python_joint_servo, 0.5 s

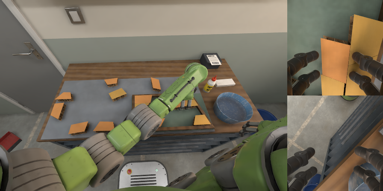R joints 66 -35 96 53 115 154 8, 229 -529 109, 0 0 -100, 75 66 0, 64, tips 18 -40 147, 18 40 147, -18 40 147, -18 -40 146. L joints -49 40 31 31 45 -126 -82, 463 -246 69, 0 0 -100, 100 7 0, 53, tips 18 35 146, 18 -34 146, -18 -34 147, -18 33 146. Torso joints 745. Base. Head -3 56. Camera 103 -6 700, 56 -2 -83, -5 -100 0
right.servo_j([1.151, -0.607, 1.684, 0.931, 2.006, 2.688, 0.133])
right.gripper.move(0.064)
right.move_thumb(0.018, -0.040, 0.147)
right.move_index(0.018, 0.040, 0.147)
right.move_middle(-0.018, 0.040, 0.147)
right.move_ring(-0.018, -0.040, 0.146)
left.servo_j([-0.858, 0.689, 0.533, 0.544, 0.778, -2.200, -1.439])
left.gripper.move(0.053)
left.move_thumb(0.018, 0.035, 0.146)
left.move_index(0.018, -0.034, 0.146)
left.move_middle(-0.018, -0.034, 0.147)
left.move_ring(-0.018, 0.033, 0.146)
torso.move(0.745)
base.move(0.000, 0.000, 0.000)
head.move(-0.046, 0.980)

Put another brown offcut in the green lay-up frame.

right.servo_j([1.136, -0.604, 1.683, 0.928, 2.003, 2.690, 0.137])
right.gripper.move(0.057)
right.move_thumb(0.018, -0.036, 0.146)
right.move_index(0.018, 0.034, 0.146)
right.move_middle(-0.018, 0.034, 0.146)
right.move_ring(-0.018, -0.034, 0.146)
left.servo_j([-0.858, 0.693, 0.555, 0.533, 0.794, -2.226, -1.423])
left.gripper.move(0.056)
left.move_thumb(0.018, 0.035, 0.147)
left.move_index(0.018, -0.037, 0.146)
left.move_middle(-0.018, -0.036, 0.147)
left.move_ring(-0.018, 0.039, 0.147)
